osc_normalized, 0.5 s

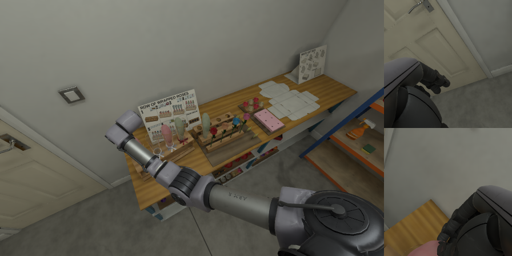R 724 -162 324, -3 -1 -100, 100 -8 -3, 0, tips 15 41 124, 21 54 125, 5 51 125, -12 43 56, -28 40 51. L 476 359 253, 0 0 -100, -100 0 0, 96, tips 15 12 123, 26 -105 124, 5 -106 125, -16 -106 122, -40 -102 103. Base. Head -48 52. Camera 210 -56 944, 41 -46 -79, -74 -67 0

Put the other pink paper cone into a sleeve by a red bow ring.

[0.000, 0.001, -0.074, 0.000, 0.000, 0.000, 1.00, 0.000, 0.000, 0.000, 0.000, 0.000, 0.000, 0.000, 0.000, 0.000, 0.000, 0.000, 0.000, 0.000, 0.000, 0.000, 0.000, 0.000, 0.000, 0.000, 0.000, 0.000, -1.00, 0.000, 0.000, 0.000, 0.000, 0.000, 0.000, 0.000, 0.000, 0.000, 0.000, 0.000, 0.000, 0.000, 0.000, 0.000, 0.000, 0.000, 0.000, 0.000, 0.000]
